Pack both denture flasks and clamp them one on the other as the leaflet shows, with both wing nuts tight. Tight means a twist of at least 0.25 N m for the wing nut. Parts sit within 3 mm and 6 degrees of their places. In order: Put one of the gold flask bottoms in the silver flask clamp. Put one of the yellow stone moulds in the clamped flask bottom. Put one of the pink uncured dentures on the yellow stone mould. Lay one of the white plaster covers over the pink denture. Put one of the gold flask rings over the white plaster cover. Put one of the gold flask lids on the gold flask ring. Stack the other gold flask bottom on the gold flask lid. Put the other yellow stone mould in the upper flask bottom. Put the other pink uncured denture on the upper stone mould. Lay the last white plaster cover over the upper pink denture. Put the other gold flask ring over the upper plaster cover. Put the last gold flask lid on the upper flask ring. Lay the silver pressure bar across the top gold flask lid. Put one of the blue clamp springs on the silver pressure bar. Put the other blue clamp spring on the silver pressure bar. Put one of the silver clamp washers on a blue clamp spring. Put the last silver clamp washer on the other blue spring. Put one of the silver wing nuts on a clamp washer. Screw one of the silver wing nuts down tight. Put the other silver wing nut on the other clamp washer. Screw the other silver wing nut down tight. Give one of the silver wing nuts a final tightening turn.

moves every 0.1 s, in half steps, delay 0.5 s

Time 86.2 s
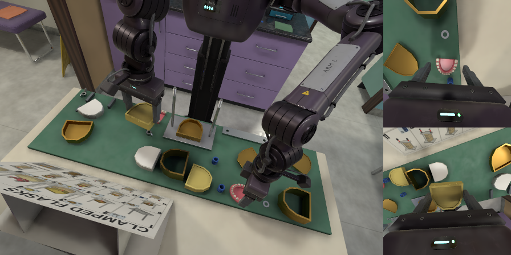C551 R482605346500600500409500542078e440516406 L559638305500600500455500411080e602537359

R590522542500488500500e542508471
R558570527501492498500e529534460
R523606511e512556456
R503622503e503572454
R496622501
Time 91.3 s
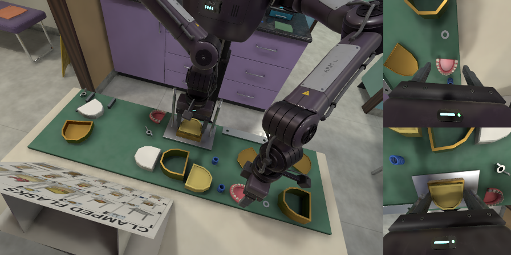C551 R518638362500600500403500524078e462527390 L559638305500600500455500411080e602537359

L499506504
hold
hold
hold
hold
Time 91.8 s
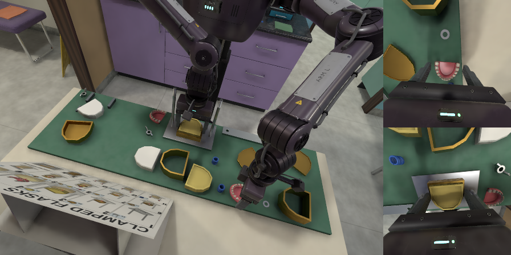C551 R517638362500600500403500524085e462527390 L559645306500600500454500411080e600541359

R499496502
R499486502
R500470502
R500438502
R499406502
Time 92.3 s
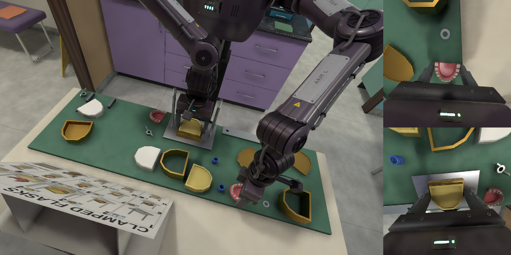C551 R517638362500600500403500524085e462527390 L559646306500600500455500411063e600541359

R499384504
R501374504e489434531
R499370504e494430536
R493374504500504500509e493436539
R469388508500516500500e483436549 L499484502
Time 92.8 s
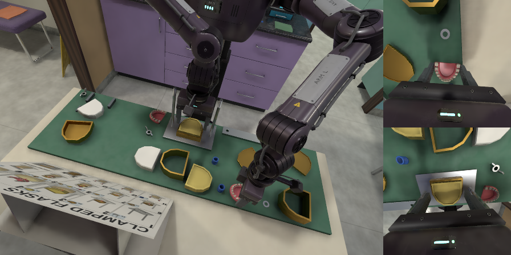C551 R518631361500600500403500524085e461523392 L559646306500600500455500411063e600541359

R439410513502530500500e467448557 L497464505
R412450519502546500500e451466559 L491436513500508500500
R395490525500556500500e437490554 L481412523500518500500
R393520526500560500500e430516542 L462404546500534500500
R397538525500560500500e432532533 L447410570500550500500
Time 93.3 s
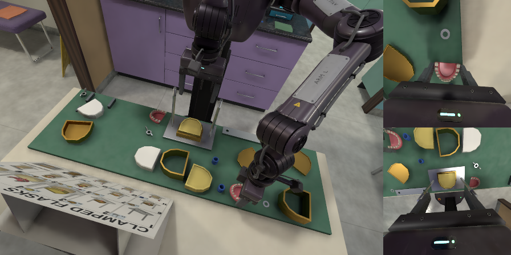C551 R517597362500600499403501525085e457504402 L559646306500600500455500411063e600541359

R403552524500560500500e435540530 L443414578500558500500
R405560523500560500500e441546529 L441414580502560500500
R404564521500560502500e445548530 L441414580502560500500
R406564521500560502500e448556531 L441416580502560500500
R406564521500560500500 L440416583502560500500e463434525
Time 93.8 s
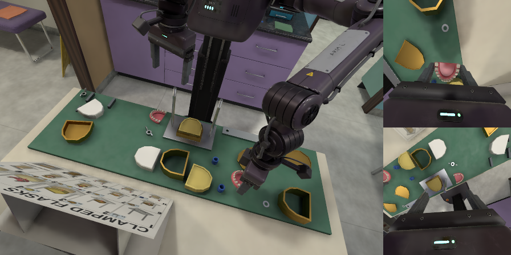C551 R494587367501600500424501565094e441498418 L554628311499600500442500419063e604530360

R406566519500560500500 L438422583500560500500e458430531
R406566521500560502500 L435438588500560500500e455448527
R408564520500558502500 L433464590502558500500e453470518
R410564518499558502500e472556538 L445520577502548500500e450500498
R412564519499558502500e474560537 L458574557500534500500e452528481
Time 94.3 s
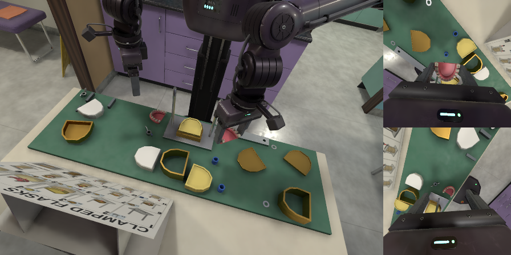C551 R467603372501600500473500596094e424511429 L538604332500600500407500463063e603513365

R420562519500554500500e481552531 L479610532500518502500e463560468
R433556514500544500500e487546524 L497620511
R461546509500526502500 L505616503
R487532507499510502500 L505602503
R499514504 L504572501
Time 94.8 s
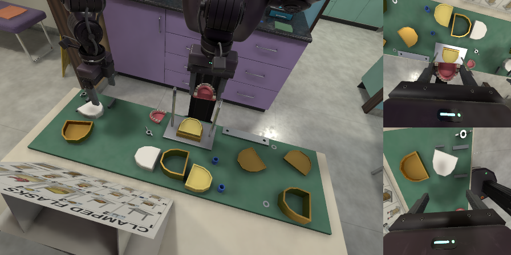C551 R440622378500600500530500595094e413526441 L520593356501600500401501517063e591502371

R501502504500500500500 L502544501
L500526502
L502518501
L502510501
L502504501
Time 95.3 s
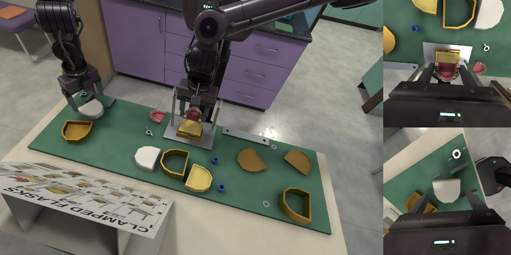C551 R425637381500600500560500580094e410536447 L517624360500600500403500524063e583518363

L502502501
hold
hold
hold
hold
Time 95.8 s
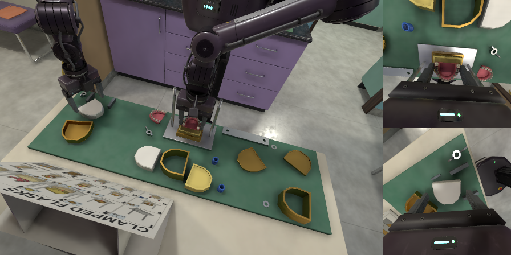C551 R425638381500600500560500580094e410536447 L517633360500600500403500524063e581523362

R504498501
R506498501
R506498501
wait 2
L502500501
L503504503500502500500
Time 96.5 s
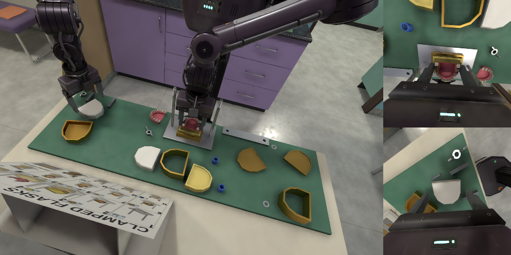C551 R425638381500600500560500580094e410536446 L517633360500600500403500524063e581524362

L503508505
L503508503
L504508501
L502510501
L502510501
hold
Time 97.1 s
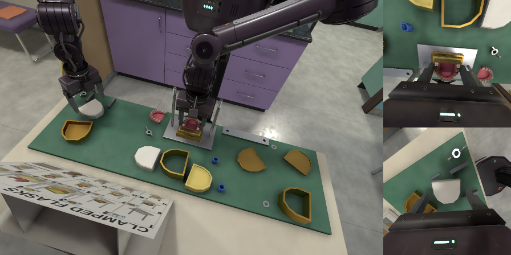C551 R425638381500600500560500580094e410536446 L517634360500600500403500525063e581524362

hold
hold
L502500501
hold
hold
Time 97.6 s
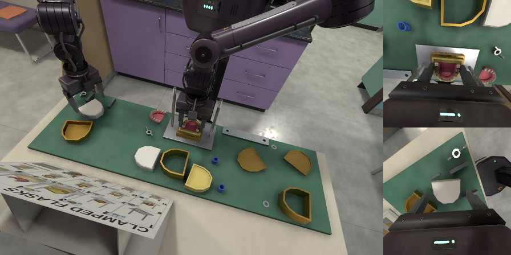C551 R425638381500600500560500580094e410536446 L517636360500600500403500525063e580525361

hold
L502498501
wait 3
R502504501 L502498501500500500514
R501514504 L502498501500500500508
R501524504e500520492
R503530503
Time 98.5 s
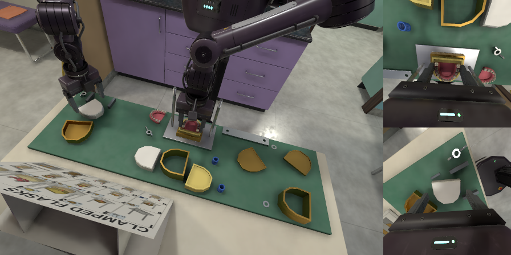C551 R425638381500600500560500580094e410536446 L517636360500600500403500525063e580525361

R503526505
R503516503498500500469
R502506501
hold
hold
hold
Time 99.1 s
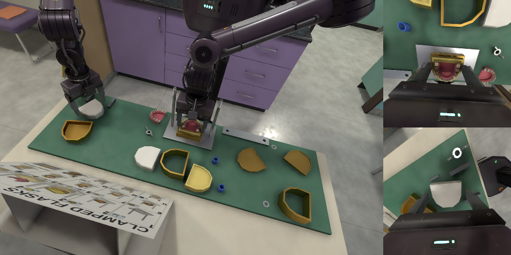C551 R425643381500600500560500580094e410539445 L517636360500600500403500525073e580525361

hold
R503496503
R502484501 L503488503
R508466500500496500500 L503470503
R534444494500480500500 L502438501
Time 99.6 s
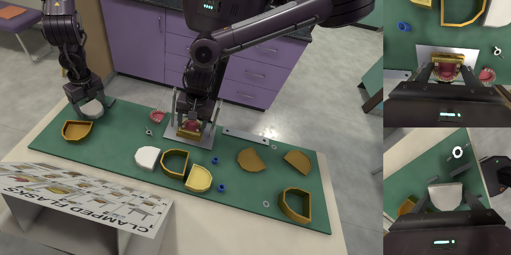C551 R425645381500600499560501580080e410540445 L517636360500600500403500525071e580525361

R561428489500464500500 L502408501
R583422484500450500500 L504384501
R594422481500442500500 L504374501
R598420478500438502500e525452442 L502370501e518432533
R598418480502438500500e534434438 L508378498500496500534e519438535
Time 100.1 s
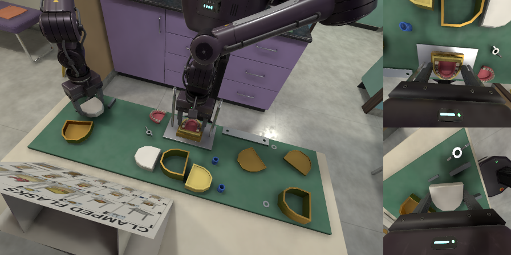C551 R426642381500600499559500580077e410539446 L517633360500600500403500525071e581524362

R599418482502438500500e542428443 L538414476500482500500e536452528
R599418482500438500500e548426445 L571460452502466500500e552472518
R600422480500438500500e558418451 L592508437502456500500e560504500
R602424477500438500500e565422455 L598540429500452500500e561528489
R598424480500438500500e566438459 L598554429500452500500e557538488
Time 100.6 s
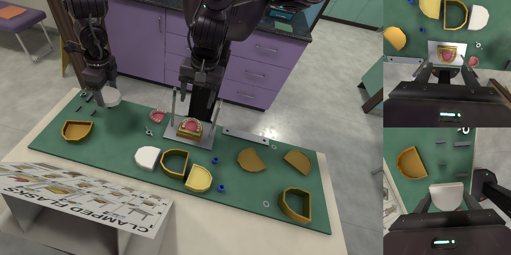C551 R448621376500600499515501599077e413531438 L517602360500600500403500525071e588507368

R599424482500438498500e573434470 L595552432500452500500e555542489
R599434484500440498500e581436470 L593550434498452499500e551546488
R603446485500438500500e584454463 L596550436498452499500
R611466481500438500500e586472454 L597550433500452500500
R612492479500442498500e589488452 L598550429500452500500
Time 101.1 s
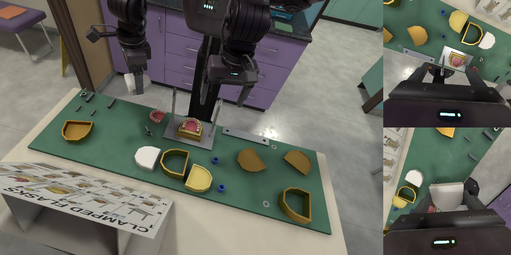C551 R474599370500600500456500590077e428509424 L536594346500600501400500493100e604503371

R590540482500454498500e569518444 L598550429500452498500
R561586489500468498500e546546437 L595548434498452499500
R528616495500484498500 L589546435498452499500e514548490
R504628501 L587546436498452499500e507560486
R497622503 L580548441500458500500e494560483
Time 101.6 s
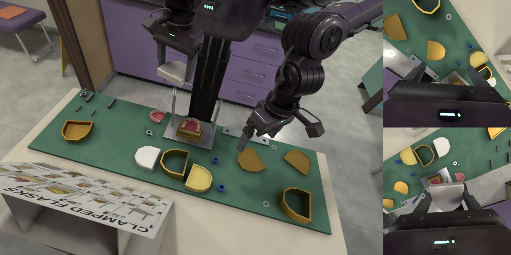C551 R503583365500600500413500549077e450494414 L562609326499600501414500448105e619514369

R495606503 L569548452500466500500e481548482
R495576503 L540542472498478499500
R497546503 L514530490
R497526505 L500514502498498500500
R497516505 L497502505
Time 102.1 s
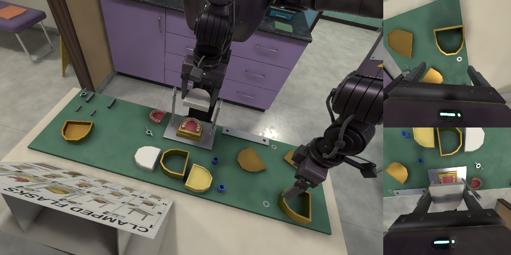C551 R519607361500600501403500524077e462505399 L589623306500600500447500415105e624527367

R499512502
R498508500
hold
R499500502
hold
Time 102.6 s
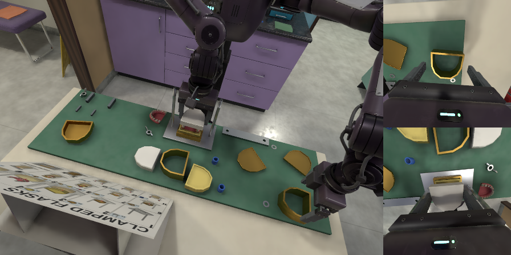C551 R518626361500600500403500524077e463516393 L599634299500600500463500407105e622535365

hold
hold
hold
hold
R495500503 L497498503
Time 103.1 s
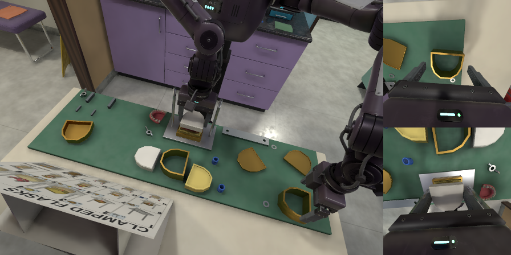C551 R518629361500600500403500524077e464517393 L599634299500600500463500407105e623535365

L495496505
hold
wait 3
R499502504
R498504507500498500500 L499498502
R498506507
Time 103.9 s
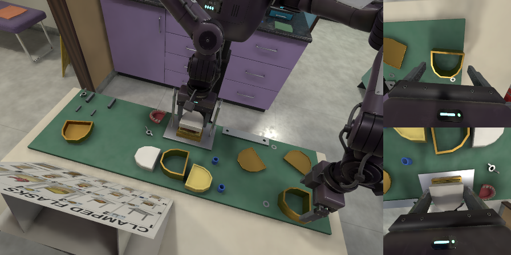C551 R518629361500600500403500524077e463517393 L599634299500600500463500407105e623535365

R499508504
R499508502
R499508502
R499508502
R499506502
R499506502
